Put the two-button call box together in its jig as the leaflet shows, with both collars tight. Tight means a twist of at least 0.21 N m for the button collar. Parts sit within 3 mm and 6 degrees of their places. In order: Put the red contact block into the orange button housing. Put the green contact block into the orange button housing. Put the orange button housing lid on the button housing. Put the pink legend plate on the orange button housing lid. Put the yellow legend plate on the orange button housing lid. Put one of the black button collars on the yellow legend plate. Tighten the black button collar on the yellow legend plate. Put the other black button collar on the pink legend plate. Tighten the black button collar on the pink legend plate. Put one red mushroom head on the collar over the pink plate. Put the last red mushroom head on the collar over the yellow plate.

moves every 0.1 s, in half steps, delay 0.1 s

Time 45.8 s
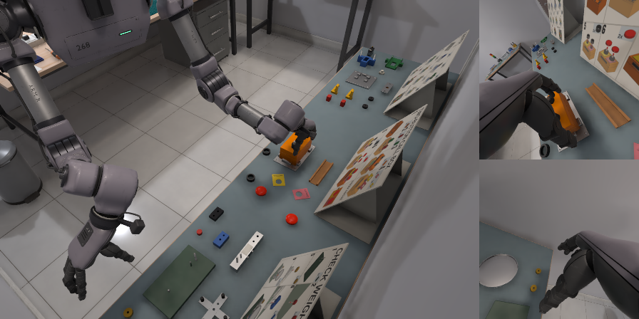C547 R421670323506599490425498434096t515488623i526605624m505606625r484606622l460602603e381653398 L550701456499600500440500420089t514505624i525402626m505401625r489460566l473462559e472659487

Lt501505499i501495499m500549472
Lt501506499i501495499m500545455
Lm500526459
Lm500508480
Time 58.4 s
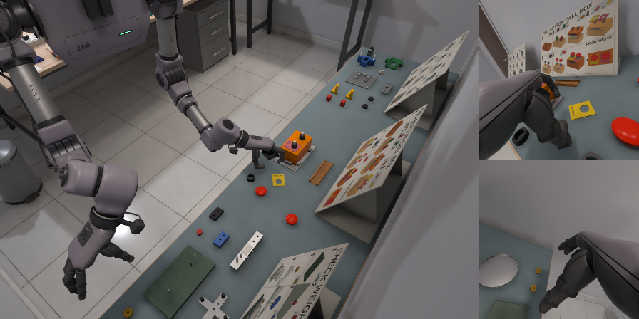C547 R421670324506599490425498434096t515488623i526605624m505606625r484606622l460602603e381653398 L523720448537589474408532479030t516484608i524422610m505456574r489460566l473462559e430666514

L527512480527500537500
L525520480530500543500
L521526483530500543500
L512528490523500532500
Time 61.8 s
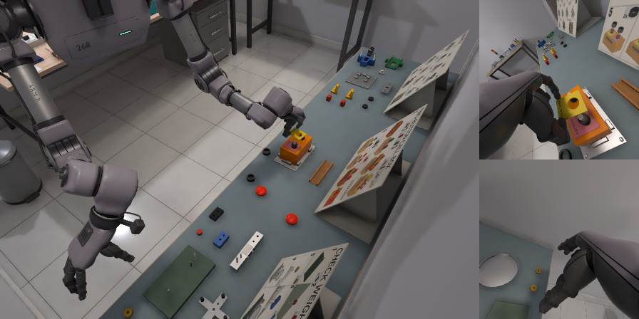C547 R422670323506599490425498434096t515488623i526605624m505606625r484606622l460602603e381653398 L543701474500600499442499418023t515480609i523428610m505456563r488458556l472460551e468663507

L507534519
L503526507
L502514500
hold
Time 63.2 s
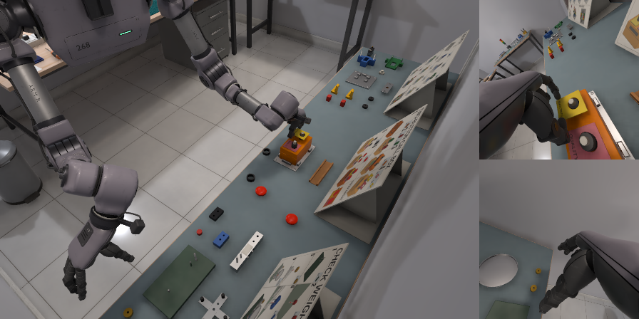C547 R421670323506599490425498434096t515488623i526605624m505606625r484606622l460602603e381653398 L547710481500600499454499411023t515480609i523428610m505456563r488458556l472460551e470662509

L500510500
L500508500
L500510500
L500510500
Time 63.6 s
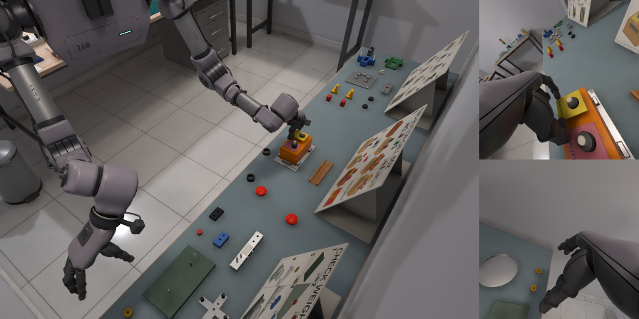C547 R421670323506599490425498434096t515488623i526605624m505606625r484606622l460602603e381653398 L547711481500600499454499411023t515480609i523428610m505455563r488457556l472459551e470662509

L500510500
L500508500
L500506500
hold
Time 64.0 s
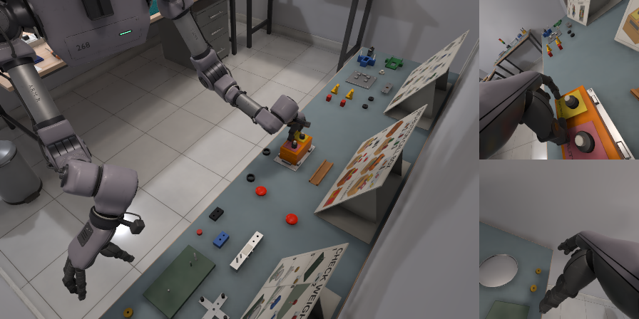C547 R421670323506599490425498434096t515488623i526605624m505606625r484606622l460602603e381653398 L547713481500600499454499411023t515480609i523428610m505455563r488457556l472459551e470662509

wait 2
Lt502489497i499511496
L500500500500498500500t500501500i500501500
Li500499500
L500498500500500500500t500501500
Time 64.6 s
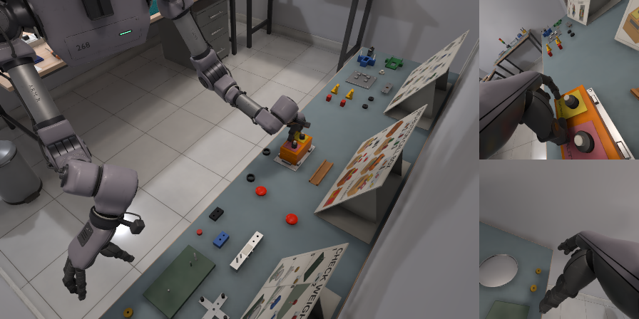C547 R421670323506599490425498434096t515488623i526605624m505606625r484606622l460602603e381653398 L547714481500600499454499411023t515480609i523428610m505455563r488457556l472459551e470662508

L500488500t500501500i500498500
L500474500t500504500i500495500m500501505r500502504l500502503
L500460500m500500506r500501505l500501504
L496452499m500500506r500501505l500501504
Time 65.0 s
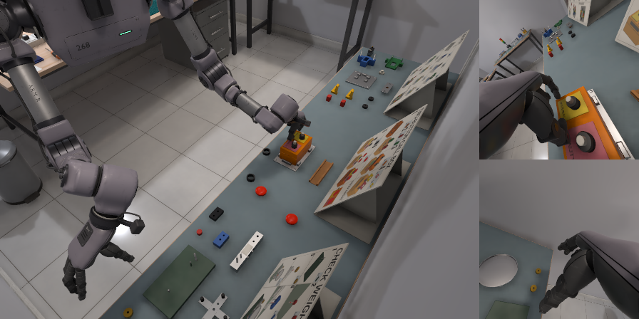C547 R421670323506599490425498434096t515488623i526605624m505606625r484606622l460602603e381653398 L547712481500600499454499411025t515481609i523427610m505455563r488457556l472459551e470662509

L479464495t501501499i500499499m500500506r500501505l500501505
L461482490m500501505r500501505
L457500487500500500500r500501504l500501504
L469506491m500500502
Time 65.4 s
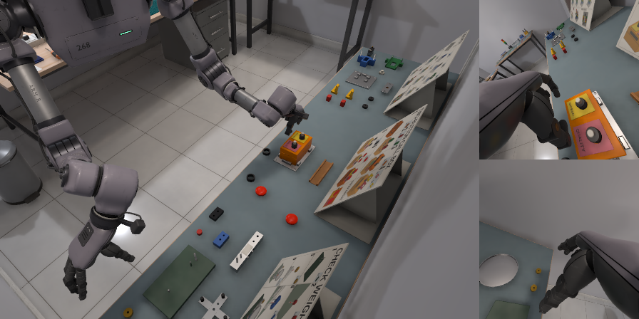C547 R422670323506599490425498434096t515488623i526605624m505606625r484606622l460602603e381653398 L543704480501600499454499411030t515484608i524423610m505456572r489460564l473462558e468662510

L485504496
hold
hold
hold
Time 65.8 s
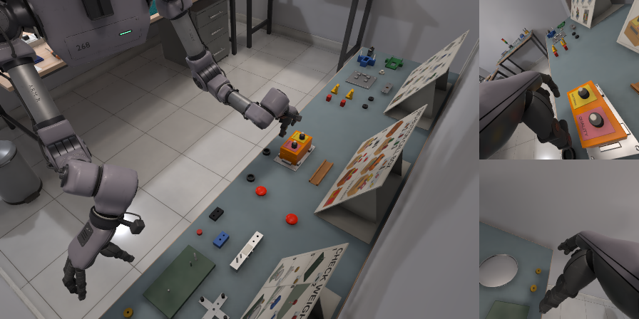C547 R421670323506599490425498434096t515488623i526605624m505606625r484606622l460602603e381653398 L539705479501600499454499411030t516484608i524423609m505456574r489460566l473462560e464664510

Lt500500501i500499502m500500501
Lt500504508i500493510m500499512
Lt499513514i501483515m500491532
Lt500523513i502478512m500463546
Lt500523507i501483505m500441537
Lm500454519
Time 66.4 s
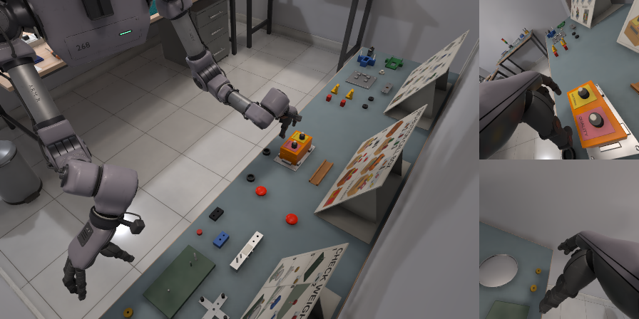C547 R421670323506599490425498434096t515488623i526605624m505606625r484606622l460602603e381653398 L539705479501600499454499411056t515497622i525405624m505447607r489460566l473462560e464664510

Li500495499m500473502
Lm500489500
Lm500493500
hold
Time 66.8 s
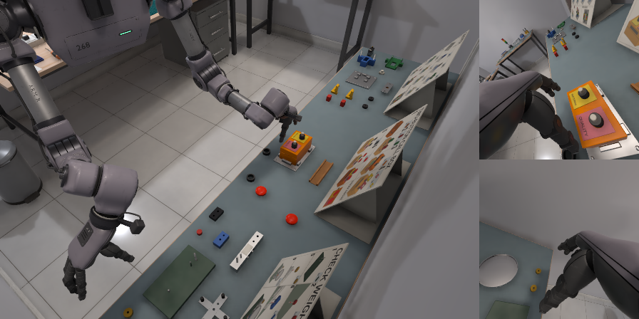C547 R421670323506599490425498434096t515488623i526605624m505606625r484606622l460602603e381653398 L539705479501600499454499411096t515512623i526395624m505398625r489460566l473462560e465664510

L494498499t500497501i499508501m500506500
L482492497498502498500t500494501i499511501m500510499
L468494495497504491500t500491501i499513501m500511500
L458500495496506485500t500490500i499511500m500510500
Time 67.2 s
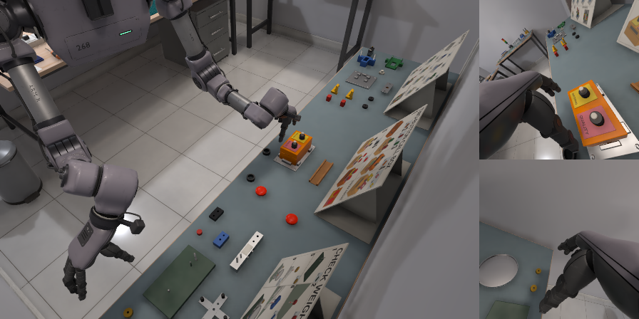C547 R422670323506599490425498434096t515488623i526605624m505606625r484606622l460602603e381653398 L538704479501600499454499411093t515509624i525402625m505400625r489460566l473462560e463664510

L454508495493506481500t500489500i499511500m500510500
L455514493491508478500t500489500i499511500m500511500
L456520495493508479500t500489500i499510500m500511500
L458526495493508479500t500489500i500505500m500511500
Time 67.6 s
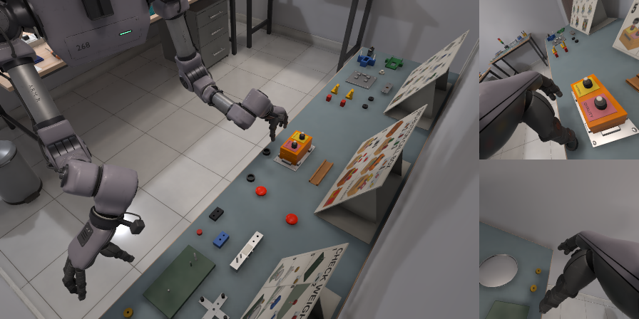C547 R422670323506599490425498434096t515488623i526605624m505606625r484606622l460602603e381653398 L529705477514599494450502414067t515496624i524416625m505413625r489460566l473462560e449666513

L460528496494508477500t500489500i500505500m500505500
L460530496494508477500t500496500m500504500
L462532496494506477500t500497500m500502500
L466534497494506477500t500498500i500502500m500503500
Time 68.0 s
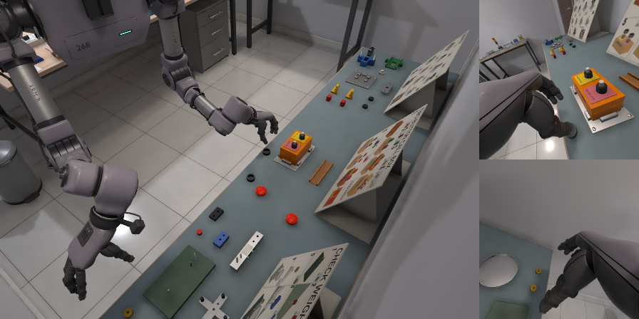C547 R421670323506599490425498434096t515488623i526605624m505606625r484606622l460602603e381653398 L521710476529595489445507417046t515484624i523423625m505422625r489460566l473462560e433666516

L470534495495506483500t500488498i500506499m500507498r500500498l500500498
L476530496496504489500t500499500i500501500m500501500r500500501l500501500
L484522498i500499500m500498500r500500501
L492510499498502498500r500500501l500500501
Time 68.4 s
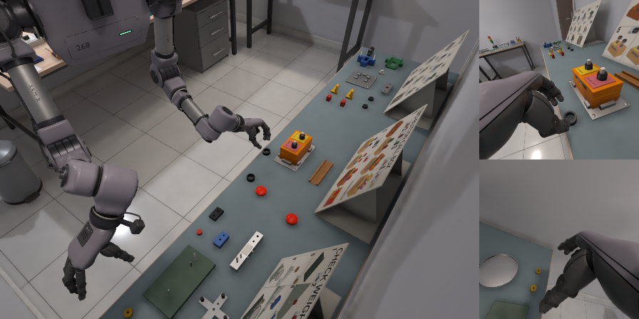C547 R421670323506599490425498434096t515488623i526605624m505606625r484606622l460602603e381653398 L515717475540590484443511418035t515477624i523427625m505428624r489460565l473462559e423664517

hold
hold
hold
L508498499503500505500
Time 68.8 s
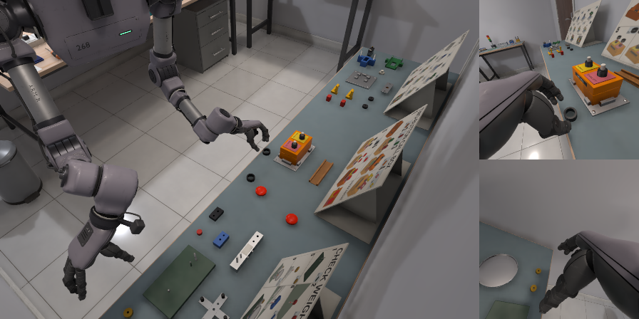C547 R421670323506599490425498434096t515488623i526605624m505606625r484606622l460602603e381653398 L514718475541590483443511419043t515482624i523425625m505424625r489460566l473462560e422664517

L517496497506500513500
L526498492513500530500
L528504490519500546500
L526510490521500550500
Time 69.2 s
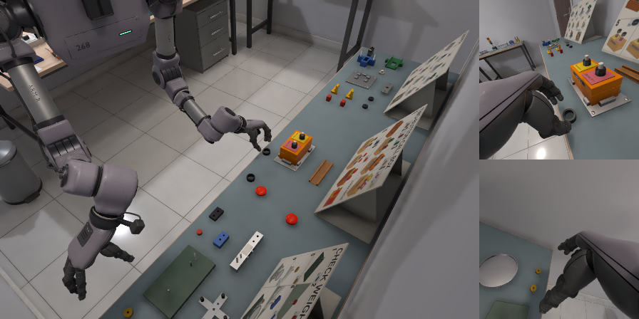C547 R421670324506599490425498434096t515488623i526605624m505606625r484606622l460602603e381653398 L517718475531594488442509419043t515482624i523425625m505424625r489460566l473462560e428665515

L521516493519500546500
L513522496512498528500
L506524499506498513500t500497500i500501500m500501500
L500524500501500504500t500494500i500504500m500504500
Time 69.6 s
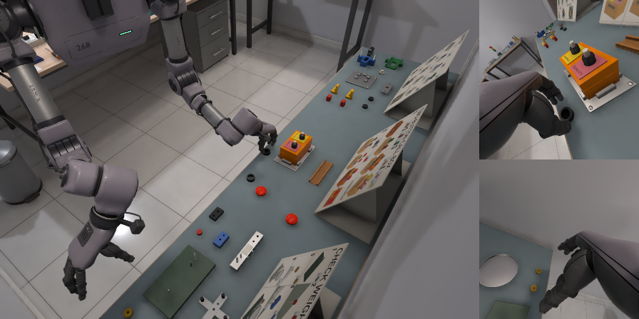C547 R422670323506599490425498434096t515488623i526605624m505606625r484606622l460602603e381653398 L520722473502600499441501420043t515482624i523425625m505424625r489460566l473462560e443667507

L498522500
L500514500t500495500i500504500m500504500
Lt500496500i500504500m500504500
Lt500496500i500504500m500504500
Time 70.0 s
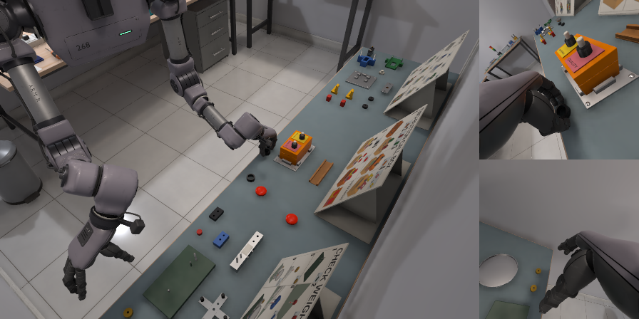C547 R421670323506599490425498434096t515488623i526605624m505606625r484606622l460602603e381653398 L520726474500600500441500420033t515477624i523429625m505428625r489460566l473462560e444667506

Lt500496500i500504500m500504500
Lt500496500i500504500m500504500
Lt500499500i500501500m500500501
Lt500493498i500503499m500502499r500500499l500500499
Lt501486496i500505498m500505497r500500497l500500497
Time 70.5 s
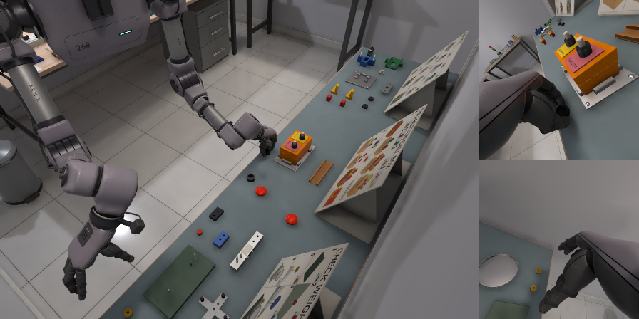C547 R421670323506599490425498434096t515488623i526605624m505606625r484606622l460602603e381653398 L520726474500600500441500420027t515474625i522433626m505432626r489460566l473462560e444667506

L500498500t501482495i499508498m500508497
L500486500t501484495r500500497
L504470501r500500497l500500498
L518444501i499508498m500509497l500500498
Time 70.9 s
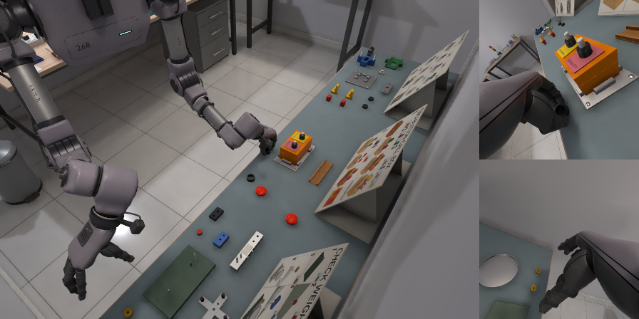C547 R421670323506599490425498434096t515488623i526605624m505606625r484606622l460602603e381653398 L520725474500600500441500420025t515472624i522433625m505432625r489460563l473462557e444667507

L538422504t502485496r500500497l500500498
L568416507r500499497l500500498
L590424508
L606436508r500499497l500499498
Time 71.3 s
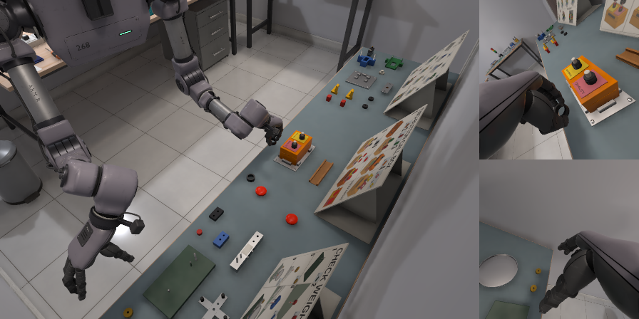C547 R421670323506599490425498434096t515488623i526605624m505606625r484606622l460602603e381653398 L527711474500600500441500420024t515472624i522433625m505432625r489460559l473462554e451666508

L606452508
L590474508
L566496506r500499499l500499498
L536516504
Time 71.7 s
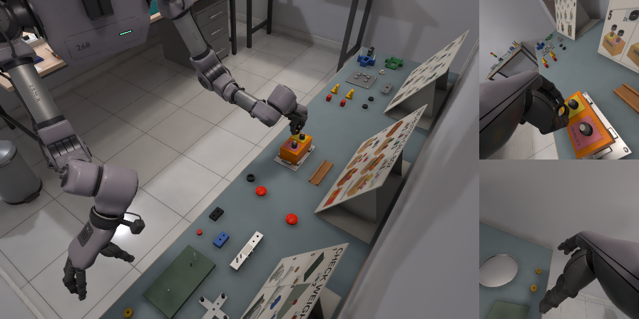C547 R422670323506599490425498434096t515488623i526605624m505606625r484606622l460602603e381653398 L549701476500600500441500420024t515472624i522433625m505432625r488459557l473461553e471662508

L514524500
L500518500
hold
hold
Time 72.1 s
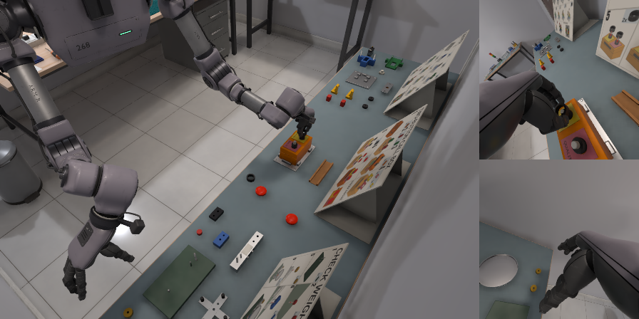C547 R421670323506599490425498434096t515488623i526605624m505606625r484606622l460602603e381653398 L553704476500600500441500419024t515472624i522433625m505432625r488458556l472461551e474660506

hold
L500500498
L501502496
hold
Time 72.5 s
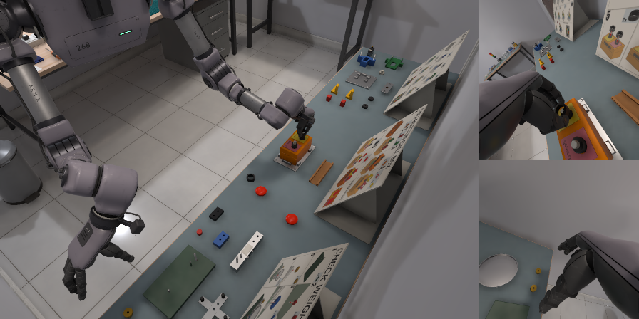C547 R421670323506599490425498434096t515488623i526605624m505606625r484606622l460602603e381653398 L553704476500600500441500420024t515472624i522433625m505432625r488458556l472461551e474660507

L502504498
L502506500
L500508500
L498508500
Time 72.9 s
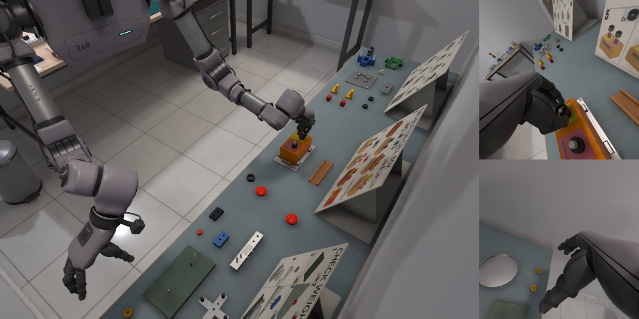C547 R421670323506599490425498434096t515488623i526605624m505606625r484606622l460602603e381653398 L554705476500600500441500420024t515472624i522433625m505432625r488458556l472461551e474660506

L500510500
L500510500
L500510500
L500510500
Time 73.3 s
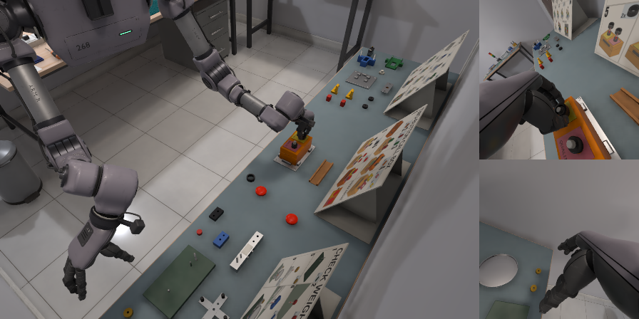C547 R421670323506599490425498434096t515488623i526605624m505606625r484606622l460602603e381653398 L554707476500600500441500420024t515472624i522433625m505432625r488458556l472461551e473661505

L500510500
L500506500
L500506500
hold
L500500500
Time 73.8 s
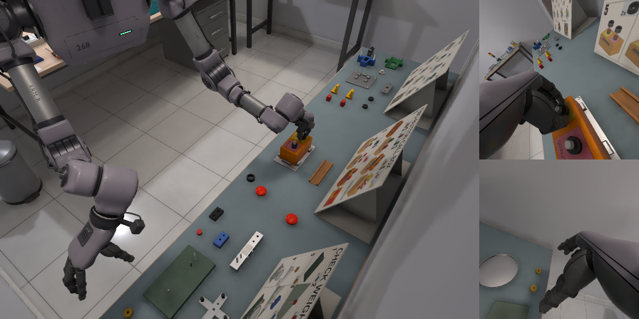C547 R421670323506599490425498434096t515488623i526605624m505606625r484606622l460602603e381653398 L554709476500600500441500420024t515472624i522433625m505432625r488458556l472461551e473661505

hold
hold
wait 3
L498500500500518500500t503481494i499509498m500509497r500499500l500499500
L498500500500540500500t503476492i499512497m500512496
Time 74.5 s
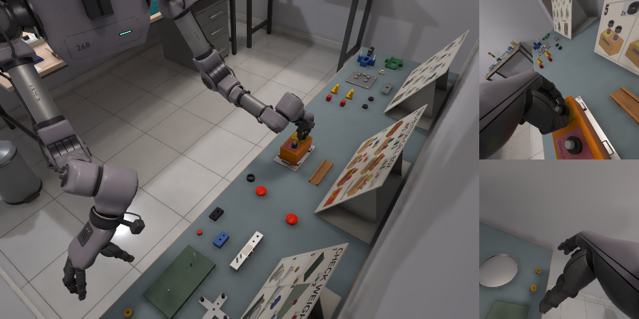C547 R421670323506599490425498434096t515488623i526605624m505606625r484606622l460602603e381653398 L554708476500600500440500420024t515472624i522433625m505432625r488458556l472461551e473661505

L498502500500572500500t503475491
L500502500500598500500i499513496
L498502500500610498500t502476492
L498502500498616498500
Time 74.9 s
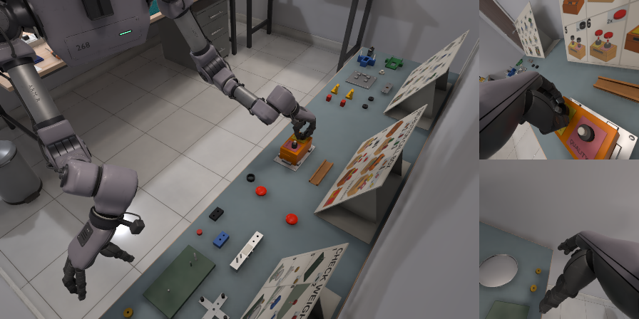C547 R421670323506599490425498434096t515488623i526605624m505606625r484606622l460602603e381653398 L554708476500600501411500455023t516472624i522434625m505433625r488457556l472460551e469661518

L500502500498616500500t502477493i499511497m500511496
L500502502500612502500t502478493i499510497m500510496
L500500502500612500500t502479494i499509498m500509497
L500502502498608500500t502481494i499508498m500508497
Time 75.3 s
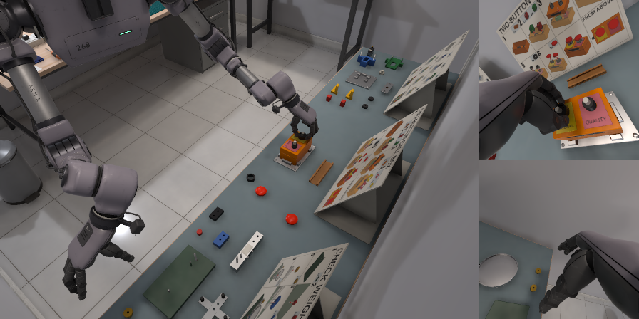C547 R421670324506599491425498434096t515488623i526605624m505606625r484606622l460602603e381653398 L553709476500600501406500535024t516472624i522434625m505433625r488457556l472460551e472652542

L502502500498602502500
L502502500500596502500t501482495
L502502500500592502500
L502502502500592502500t501479494i499509498
